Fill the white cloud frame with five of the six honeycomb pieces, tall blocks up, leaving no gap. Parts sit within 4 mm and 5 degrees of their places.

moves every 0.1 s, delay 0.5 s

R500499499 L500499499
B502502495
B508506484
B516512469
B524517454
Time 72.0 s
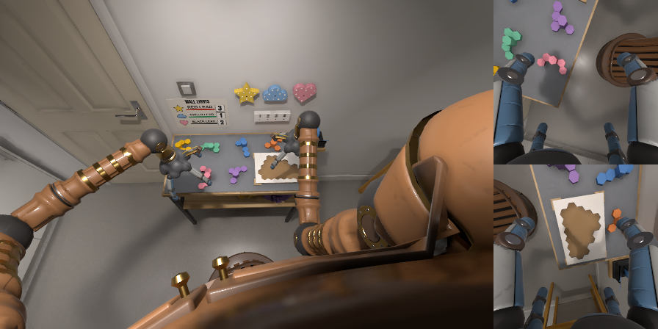C560 R551714391495599512580497560195t500390679i609500679m500609679r391500679e550672282 L432705358514599505591489461196t500610679i610500679m500390679r390500679e357621274

B530521443
B534523435
B536524431
B535523432
B533522436
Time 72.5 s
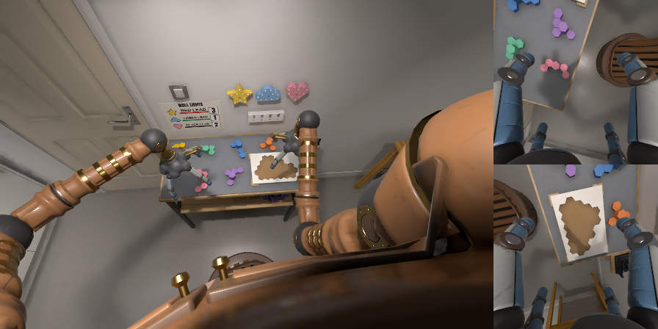C559 R550714392495599512580497560195t500390679i609500679m500609679r391500679e549672284 L431705359514599506591490461196t500610679i610500679m500390679r390500679e356622272

B528519444
B522516456
L502499498 B515511470
B507505486
hold
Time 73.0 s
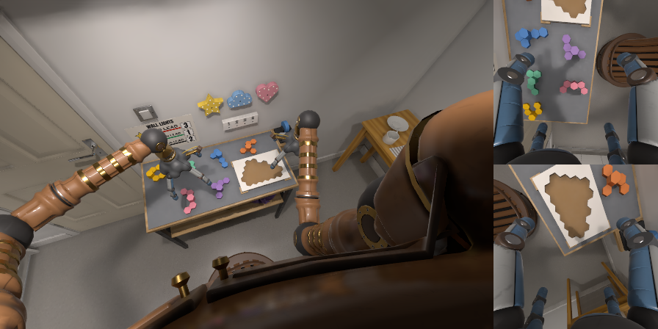C560 R552714391495599512580497560195t500390679i609500679m500609679r391500679e551672282 L432705358514599505591489461196t500610679i610500679m500390679r390500679e359621269

hold
hold
hold
hold
hold
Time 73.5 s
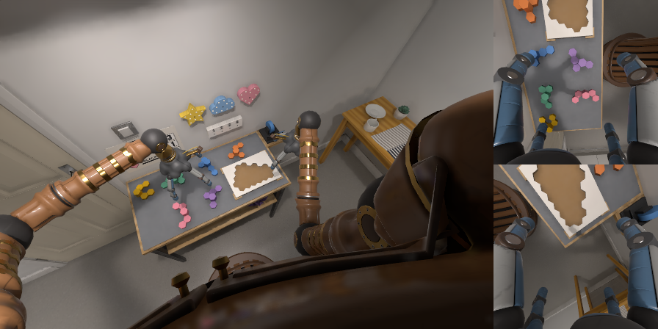C560 R552714390495599512580497560195t500390679i609500679m500609679r391500679e551672281 L433705357514599505591489461196t500610679i610500679m500390679r390500679e358621273

hold
R501499498
hold
Lt500497499i499500499m500501499r501500499
Lt500492502i489500503m500511503r511500503
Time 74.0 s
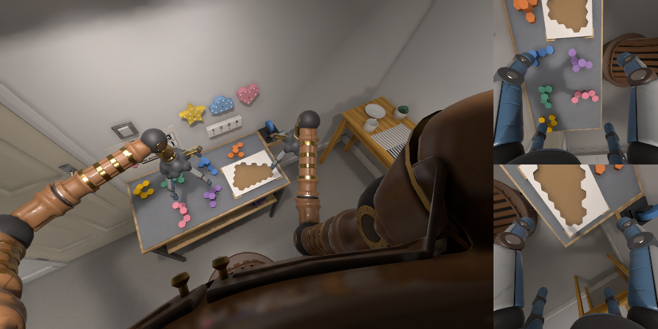C560 R551714391495599512580497560195t500390679i609500679m500609679r391500679e550672282 L432705358514599505591489461196t500610679i610500679m500390679r390500679e357621274

Lt500477507i485500505m500515505r515500505
Lt500477506i485500504m500515504r515500504
Lt500476505i485500503m500515503r515500503
R500499499 Lt500476503i484500503m500516503r516500503
Lt500476501i484500502m500516502r516500502
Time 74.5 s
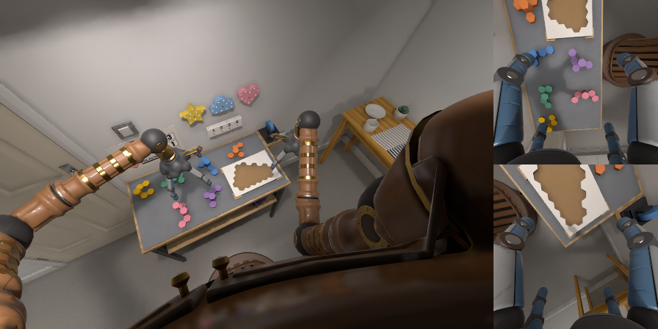C559 R551714391495599512580497560195t500390679i609500679m500609679r391500679e550672282 L432705358514599505591489461196t500608679i609500679m500391679r391500679e357621274

Lt500476500i484500502m500516502r516500502
Lt500478498i486500501m500516501r516500501
Lt500482497i489500500m500516500r516500500
Lt500486496i492500499m500515499r515500499
Lt500489495i495500499m500515499r515500499
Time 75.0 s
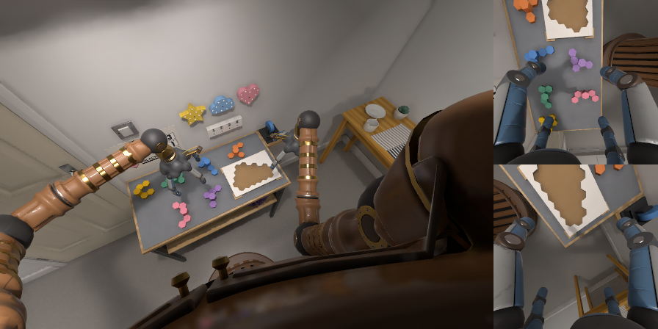C560 R551714391495599512580497560195t500390679i609500679m500609679r391500679e550672282 L432705358514599505591489461139t500572687i586500684m500414684r414500684e357621274

Lt500491495i495500499m500515498r515500498
Li495500499m500515498r515500498
Li495500498m500515497r515500497
Li496500498m500514496r515500496
L501499498i496500498m500511497r514500496
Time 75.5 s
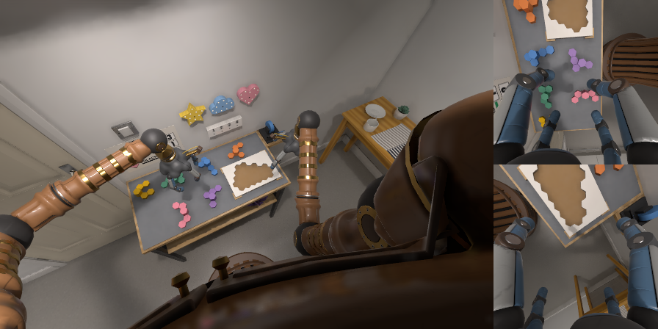C560 R551714391495599512580497560195t500390679i609500679m500609679r391500679e550672282 L432705358514599505591489461084t500542683i567500685m500438685r438500685e357621274

Li496500498m500507497r514500495
Li495500498r514500495
L500499499i495500498m500502499r514500494
Li495500498r513500494
Lr513500493
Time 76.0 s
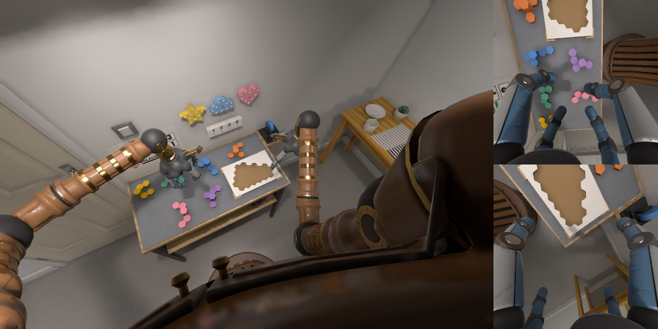C560 R551714391495599512580497560195t500390679i609500679m500609679r391500679e550672282 L432705358514599505591489461055t500535679i560500683m500460681r460500681e357621274

R500498499e499503504 L500498499r513500493e500502502
Re499507505 Lr512500492e499504502
Re499511507 Lr512500492e498507503
Re499514508 Lr511500491e497509504
Re498517509 Lr511500491e497510504
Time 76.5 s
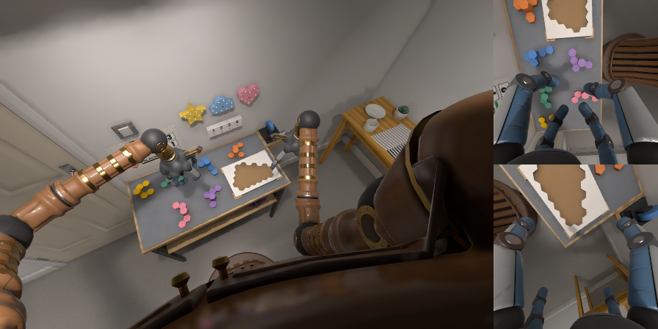C560 R551714391495599512580497560195t500390679i609500679m500609679r391500679e550672282 L432705358514599505591489461050t500535679i553500680m500465679r481500673e357621274

Re498517510 Lr510500491e497511504
Re498517510 Lr510500490e497511504
Re499515510 Lr509500490e498510504
R501500498e499513509 L501500499r509500490e498508504
R501500499e499510507 Lr508500489e499506503
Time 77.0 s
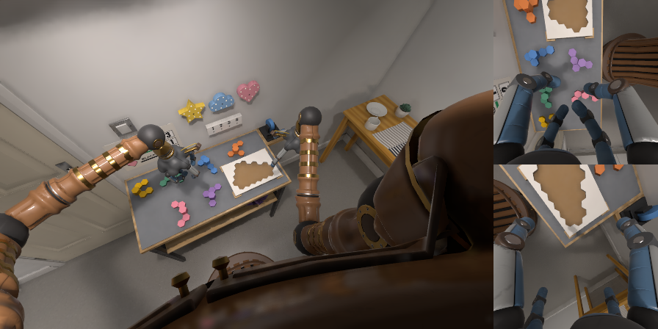C560 R551708391495599512580497560195t500390679i609500679m500609679r391500679e550671284 L432699358514599505591489461050t500534679i552500679m500465679r499500661e356618274

R500500499e499505506 Lr508500489
Lr507500489
Lr507500489
Lr506500488
Lr506500488
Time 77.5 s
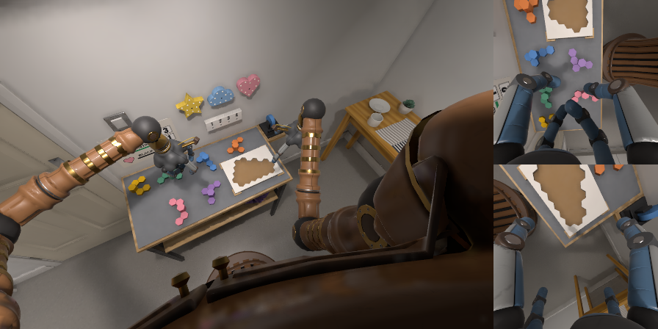C560 R551699391495599512580497560195t500390679i609500679m500609679r391500679e549671287 L432690358514599506591490461050t500534679i552500679m500465679r513500647e354615275

Lr505500489
L499500499500499500500r503500491
L496502499501497500500r501500493
L491504499502494500500r500500495
L486507499502489500500r499500495
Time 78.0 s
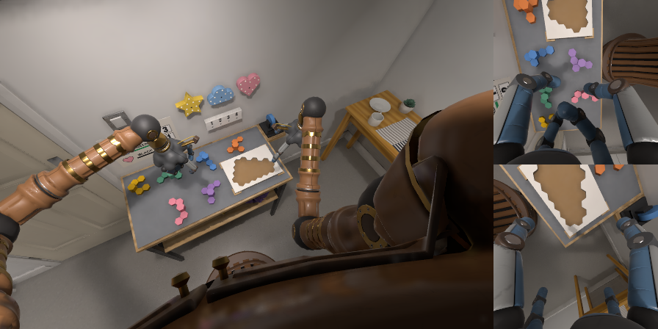C560 R551698391495599512580497560195t500390679i609500679m500609679r391500679e549671288 L432689358514599505591489461050t500534679i552500679m500465679r523500629e354615276

L481510499503485500500r499500496
L478513499504483500500
L476513499504482500500e497513476
L476514499504481501500r500500499e498512478
L476514499504481502500e501513479
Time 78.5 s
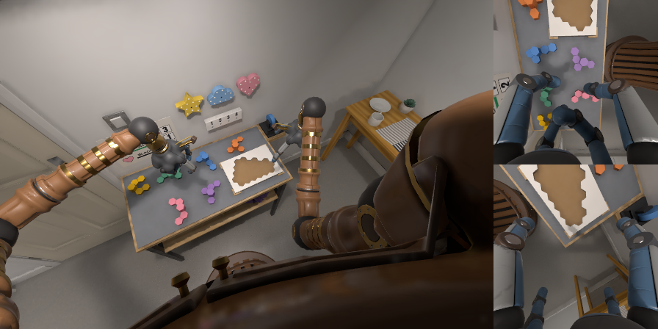C560 R551698391495599512580497560195t500390679i609500679m500609679r391500679e549671288 L429690358513599508594490467050t500534679i552500679m500465679r526500617e353616273

L476513499504482502500e503515479
L476512499504482502500e503514480
L477512499504482502500e504514483
L476512499504481502500e506513485
L476513499504481503500e508514486
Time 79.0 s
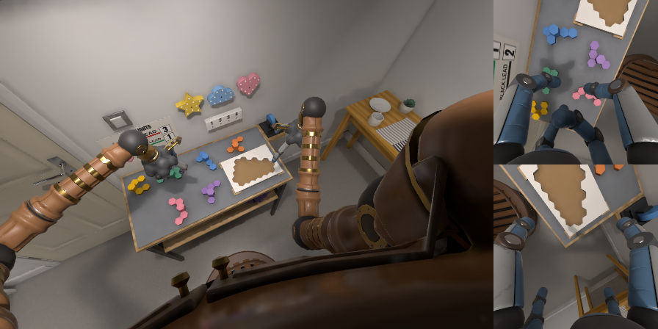C560 R551698391495599512580497560195t500390679i609500679m500609679r391500679e549671288 L416698359509598518600491500050t500534679i552500679m500465679r526500614e352623261

L477514499504482503500e509514489
L478514499503482503500e512516490
L479512500503483503500e519522490
L479511501503484504500e525527490
L481511500502485504500e529529492
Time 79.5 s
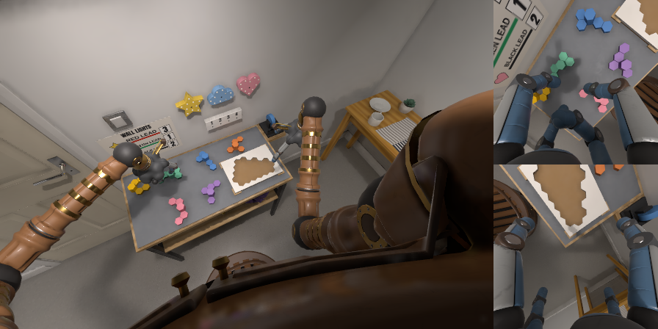C559 R551698391495599512580497560195t500390679i609500679m500609679r391500679e549672288 L402705359498597526594493534050t500534679i552500679m500465679r526500613e354631250

L483510500502485503500e530527495
L484510501502486503500e530524497
L485509501501488504500e529522499
L485508500501489504500e529520501
L487507500501489503500e528517502
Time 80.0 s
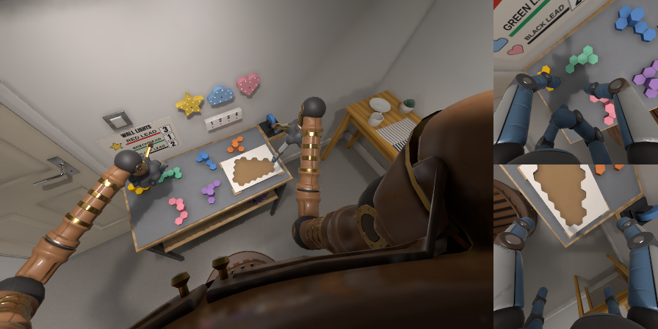C559 R551698391495599512580497560195t500390679i609500679m500609679r391500679e549671288 L389712360484595528578494562050t500534679i552500679m500465679r526500613e362642243

L488507500501490503500e527515504
L489507501501490503500e527514505
L490506501501491503500e525512506
L490506500501491503500e523510507
L490506500501491503500e520508508
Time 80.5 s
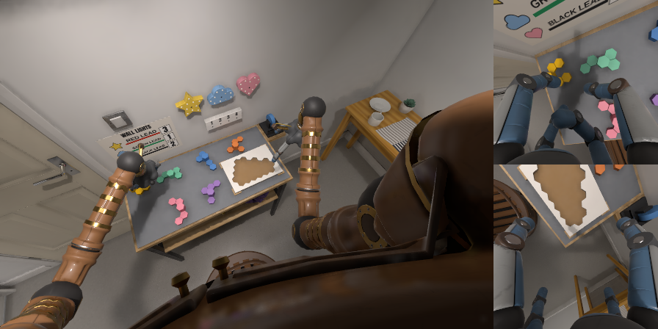C559 R551698391495599512580497560195t500390679i609500679m500609679r391500679e549671288 L380717361474593525561496579050t500534679i552500679m500465679r526500613e378655240

L489506501501491503500e514504509
L489506501501492503500e509501510
L489506500500492503500e506501510
L489506500500492502500e505500511
L490505500500492502500e504499511
